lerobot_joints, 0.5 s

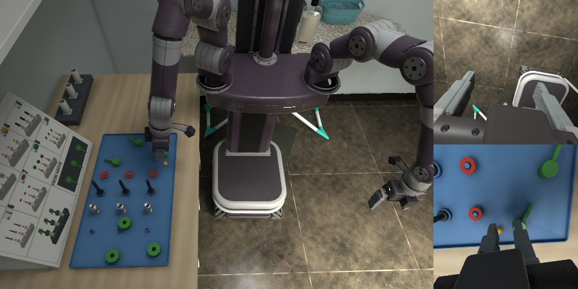R joints 30 6 33 119 -29 18 80, 312 -370 857, 2 -18 -98, -99 -15 1, 26. L joints 26 41 22 87 1 30 -26, 451 372 777, 0 0 -100, 0 -100 0, 94. Torso joints 635. Base. Camera 839 -182 1633, -59 0 -81, -1 100 1
{"right_j1.pos": 29.5, "right_j2.pos": 5.6, "right_j3.pos": 33.5, "right_j4.pos": 118.9, "right_j5.pos": -29.4, "right_j6.pos": 17.6, "right_j7.pos": 79.9, "right_grip.pos": 27, "left_j1.pos": 26.0, "left_j2.pos": 41.4, "left_j3.pos": 21.5, "left_j4.pos": 87.0, "left_j5.pos": 0.6, "left_j6.pos": 29.9, "left_j7.pos": -26.5, "left_grip.pos": 100, "t1.pos": 634.7, "forward.pos": 0.0, "left.pos": 0.0, "turn_left.pos": 0.0}

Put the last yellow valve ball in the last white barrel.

{"right_j1.pos": 25.5, "right_j2.pos": 6.3, "right_j3.pos": 34.2, "right_j4.pos": 117.7, "right_j5.pos": -28.6, "right_j6.pos": 17.7, "right_j7.pos": 82.8, "right_grip.pos": 27, "left_j1.pos": 26.0, "left_j2.pos": 41.5, "left_j3.pos": 21.5, "left_j4.pos": 87.0, "left_j5.pos": 0.7, "left_j6.pos": 29.9, "left_j7.pos": -26.6, "left_grip.pos": 100, "t1.pos": 634.7, "forward.pos": -0.1, "left.pos": -0.2, "turn_left.pos": 0.0}
